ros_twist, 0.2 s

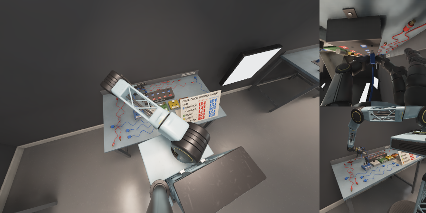R 781 20 958, -11 -84 -54, 98 -18 9, 6, tips 0 -16 175, 30 95 177, 0 13 178, -30 95 176. Camera 4 176 1893, 49 -21 -85, -40 -92 0

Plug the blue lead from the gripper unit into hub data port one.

twist: {linear: {x: 0.000, y: -0.005, z: -0.017}, angular: {x: -0.06, y: -0.02, z: 0.08}}
gripper: {position: 0.000}
thumb: {thumb_x: 0.000, thumb_y: 0.000, thumb_z: 0.000}
index: {index_x: 0.000, index_y: 0.000, index_z: 0.000}
middle: {middle_x: 0.000, middle_y: 0.000, middle_z: 0.000}
ring: {ring_x: 0.000, ring_y: 0.000, ring_z: 0.000}
